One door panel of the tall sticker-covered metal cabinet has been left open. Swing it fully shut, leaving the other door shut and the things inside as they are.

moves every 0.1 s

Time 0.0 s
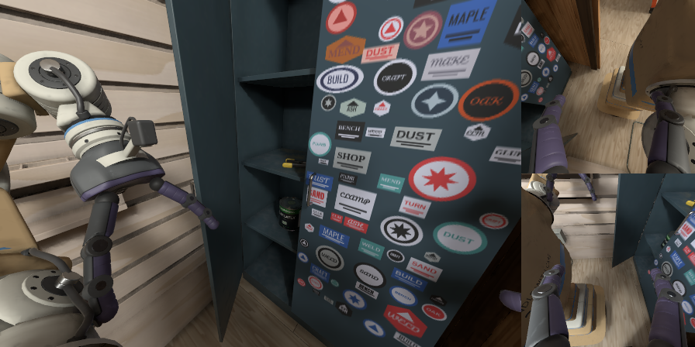C522 R547542262438553558569503572126t500426646i500574647e623527181 L472543291554577468461489409126t500575646i500426647e385527307

R500499499 L500499499
L499497502500497501500
L498494508500493502500
L497490515500489504500
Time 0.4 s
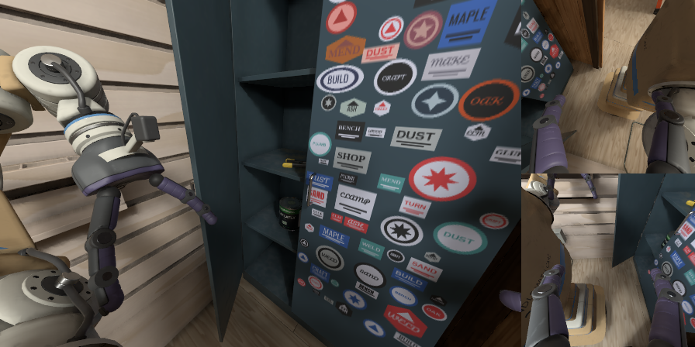C522 R547542262438553558569503572126t500426646i500574647e623527181 L471541293555578471467488406126t500575646i500426647e385525305

L496487520500485505500
L495486523500482505500
L494486525500482504500
L492486527501481503500
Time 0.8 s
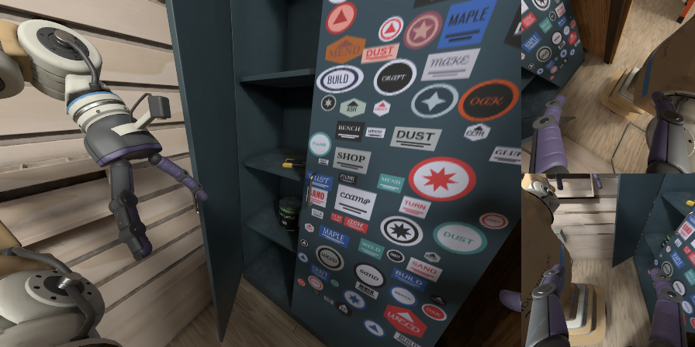C522 R547542262438553558569503572126t500426646i500574647e623527181 L469536304555582483492486401126t500575646i500426647e385515296

L491487529502481502500
L489487530503481500500
L487488531504481499500e502486477
L485488531505482498500e500490477
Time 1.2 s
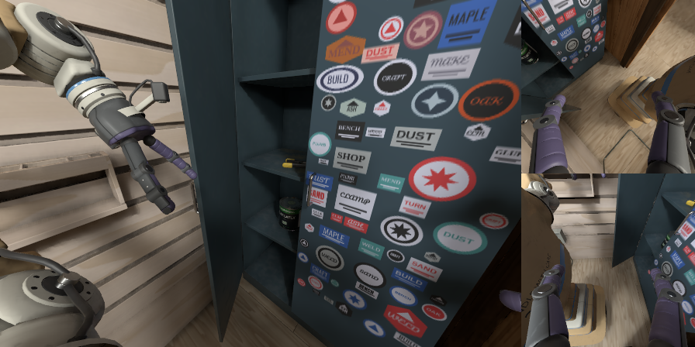C522 R547542262438553558569503572126t500426646i500574647e623527181 L464532318558582502519489402126t500575646i500426647e386508288

L483488532506481497500e500492477
L481489532506482497500e499496481
L479490534507482496500
L478490533508483495500
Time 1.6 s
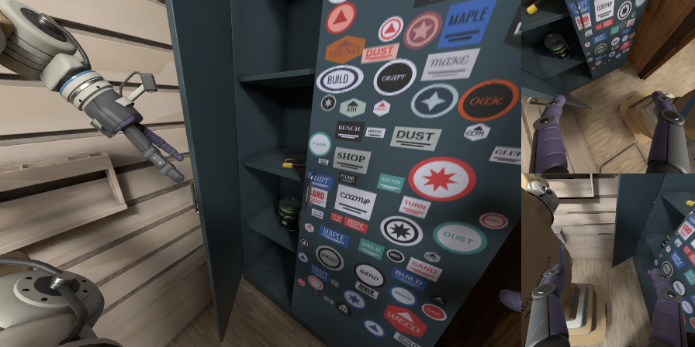C522 R547542262438553558569503572126t500426646i500574647e623527181 L456528333559578523542495409126t500575646i500426647e385506280

L476491533508483495500
L474491534508483495500
L473492534508482495500
L471493534507482495500
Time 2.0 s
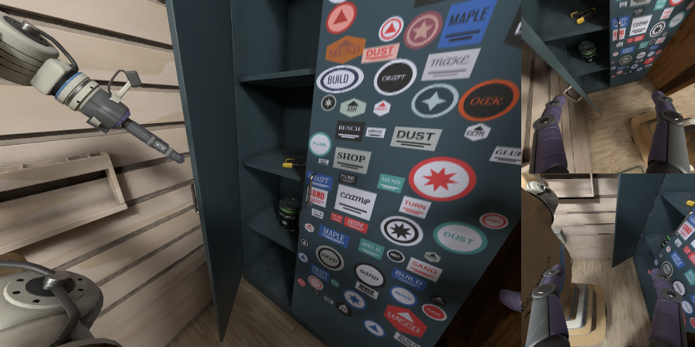C522 R547542262438553558569503572126t500426646i500574647e623527181 L445525348556570544563499422126t500575646i500426647e383509278

L469494534507482495500
L466495534506482495500
L464497534505482495500e497504497
L461498535503482495500e499501497
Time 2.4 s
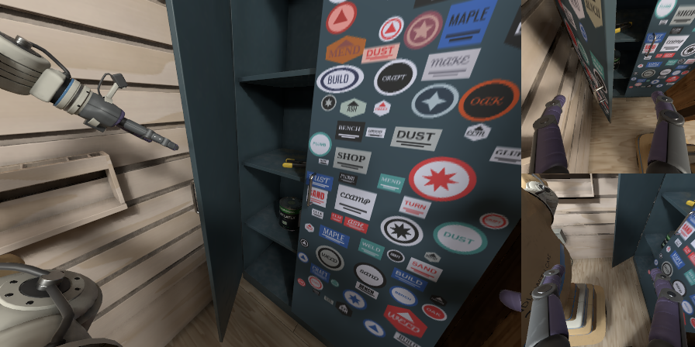C522 R547542262438553558569503572126t500426646i500574647e623527181 L430524363548563562580498440126t500575646i500426647e381512278

L462500535502482495500
L467502538501482494500
L474504542500482493500
L486505544498483491500
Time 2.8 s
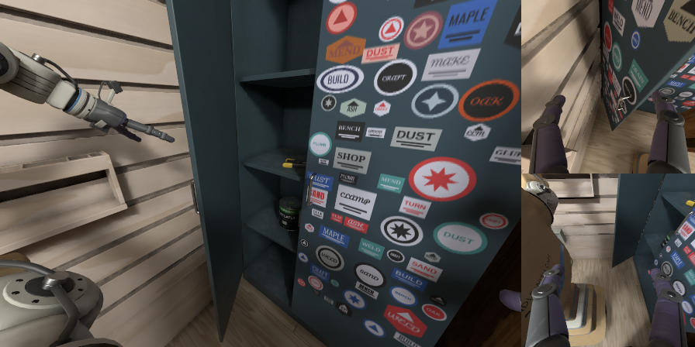C522 R547542262438553558569503572126t500426646i500574647e623527181 L417525380537559572592490461126t500575646i500426647e382512282

L500506543497485490500
L511506537498489491500
L515505527499493493500
L512503515499496495500
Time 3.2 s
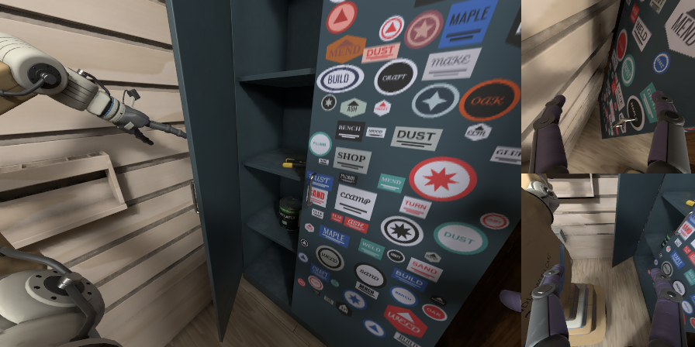C522 R547542262438553558569503572126t500426646i500574647e623527180 L421528394533559574594478475126t500575646i500426647e386511292

hold
hold
hold
hold
hold
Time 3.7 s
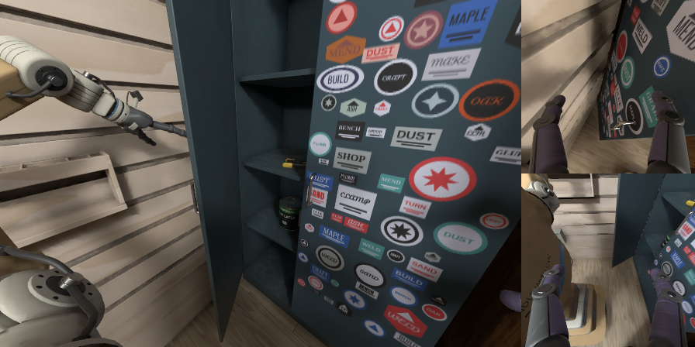C522 R547542262438553558569503572126t500426646i500574647e623527180 L421529395534558574594477475126t500575646i500426647e386511294

L501496498
hold
hold
hold
L509499498500501500500
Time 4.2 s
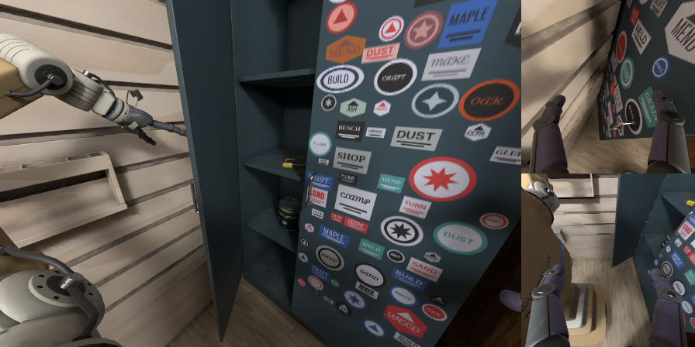C522 R547542262438553558569503572126t500426646i500574647e623527181 L422528394533558574594477475126t500575646i500426647e387511294

L519500497500502499500
L526501499500503499500
L529502502499504498500
L534504505499504498500
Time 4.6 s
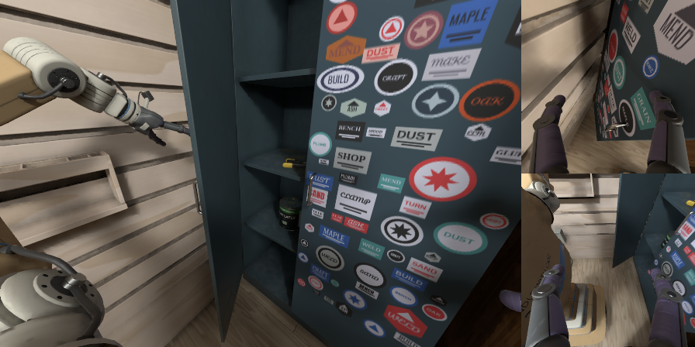C522 R547542262438553558569503572126t500426646i500574647e623527181 L431529395537558572593475472126t500572647i500426647e388510297

L538504507499504498500t500503499
L543503508499504498500
L548502507499504498500t500502499
L551501507499504497500
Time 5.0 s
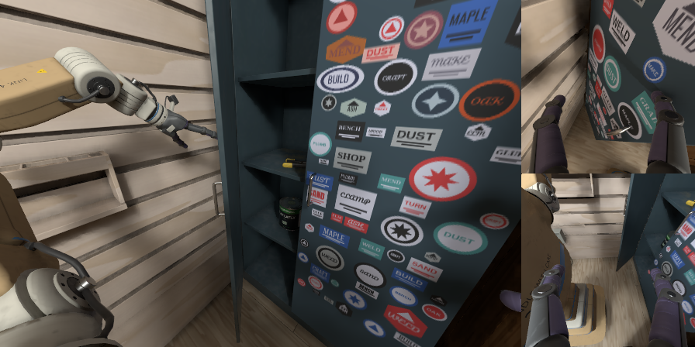C522 R547542262438553558570503572126t500426646i500574647e623527180 L449531399542559569591472468126t500574646i500426647e394507303

L551501507498503496500
L550502508497501495500
L550502510497500494500
L549503513496500492500
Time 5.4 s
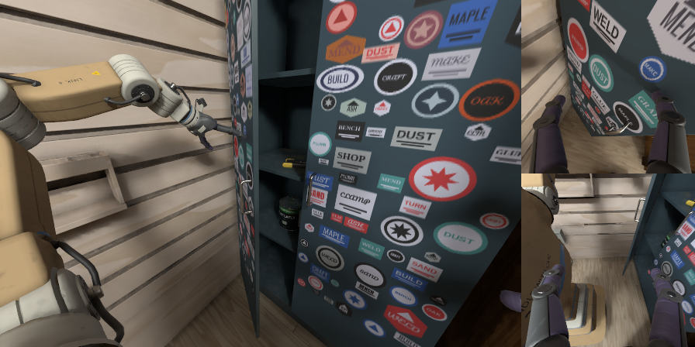C522 R547542262438553558570503572126t500426646i500574647e623527180 L470533403547559566588466468126t500575646i500426647e405502311

L548504515495499491500t500500501
L547505517495497489500
L545505518495496488500t500499500
L541505519496496487500
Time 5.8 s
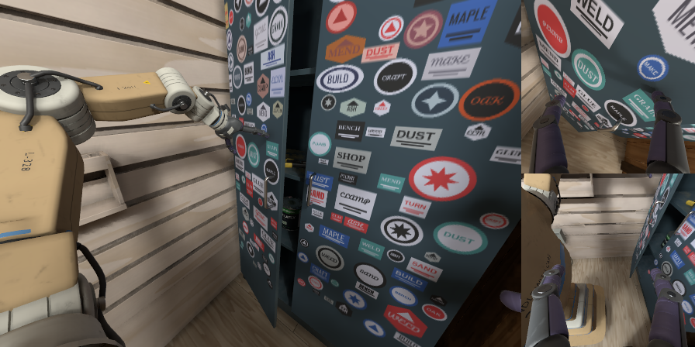C522 R547542262438553558570503572126t500426646i500574647e623527180 L489536410553557563583451475126t500575647i500426647e419502320

L536504518496496487500
L529504516497496488500
L526503515498496489500
L522503514498496490500
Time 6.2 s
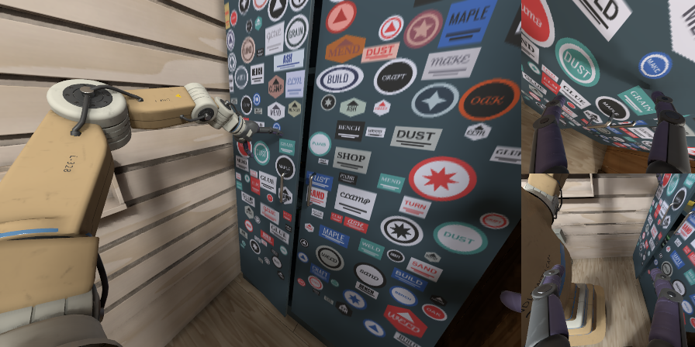C522 R547542262438553558570503572126t500426646i500574647e622527180 L503538418558552563575437482126t500574646i500426647e429506327

L518502512499496491500
L515502510499497491500
L514501509499497492500
L512501508500498494500
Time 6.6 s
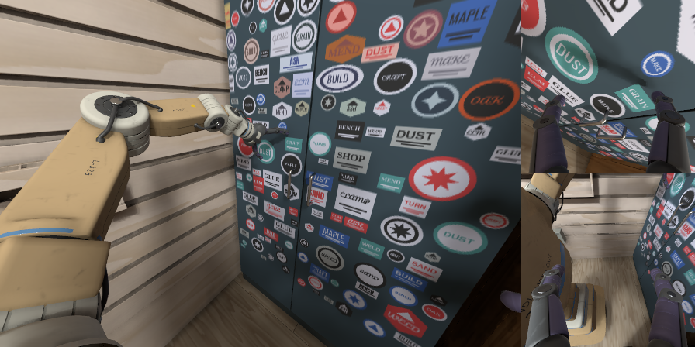C522 R547542262438553558569503572126t500426646i500574647e622527180 L510540423561546564568428488126t500574646i500426647e434509331

L510501506500498496500
L505499503
L502498501
Lt500501500
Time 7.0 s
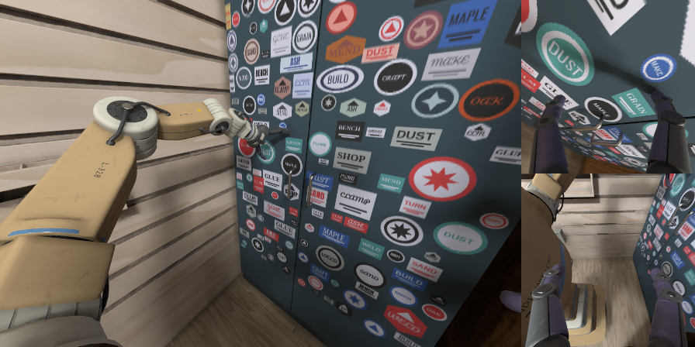C522 R547542262438553558569503572126t500426646i500574647e623527181 L513540425562544565565425488126t500574646i500426647e437511332

hold
R500499499 L499498499
L491497489498500501500e489499498
L481495477497501502500
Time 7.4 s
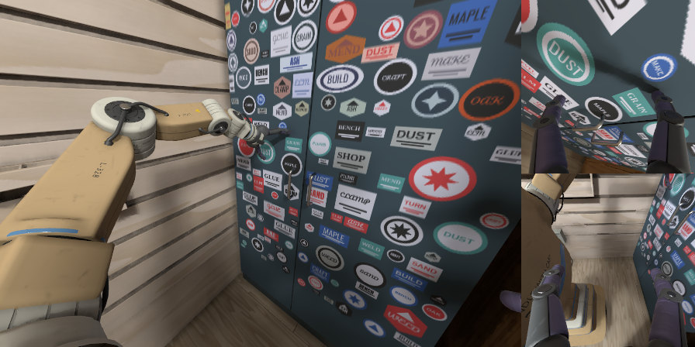C522 R547542262438553558569503572126t500426646i500574647e622527180 L512541423562544565565425488126t500575646i500426647e434511332

L470493466496503502500
L464492459496504503500
L462493458496505504500
L464494459495505504500
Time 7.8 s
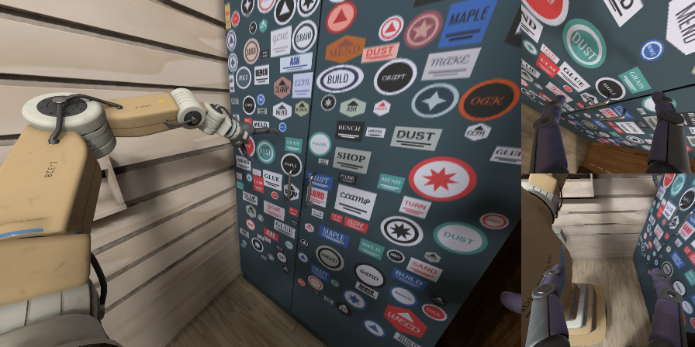C522 R547542262438553558569503572126t500426646i500574647e623527180 L499538409564549559567426488126t500575646i500426647e416510325

L470496465495504503500
L476496472497503502500
L486498483498502502500
hold
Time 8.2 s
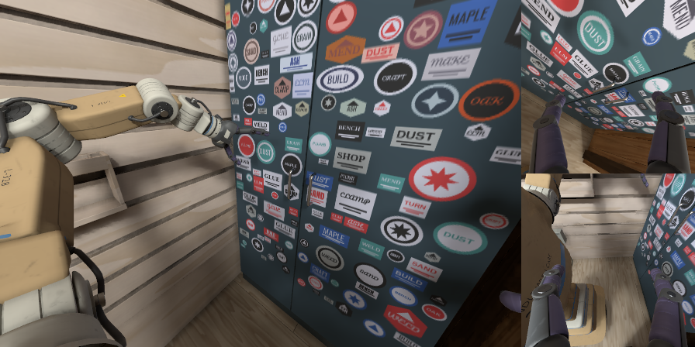C522 R547542262438553558569503572126t500426646i500574647e623527180 L489537397565553555568427488126t500575646i500426647e405512319

hold
hold
hold
hold
L499497498
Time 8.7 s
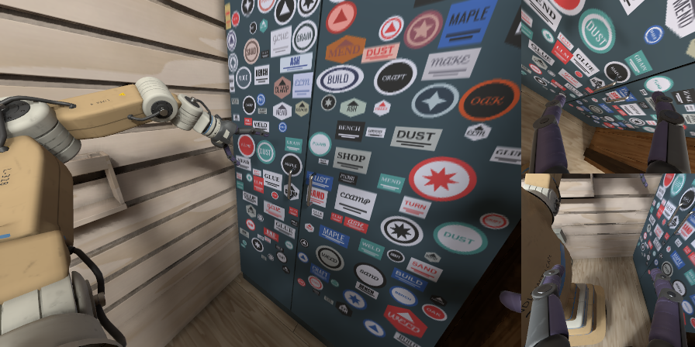C522 R547542262438553558569503572126t500426646i500574647e623527180 L489538397565554554569428489126t500575646i500426647e405511319

L499497498
hold
hold
hold
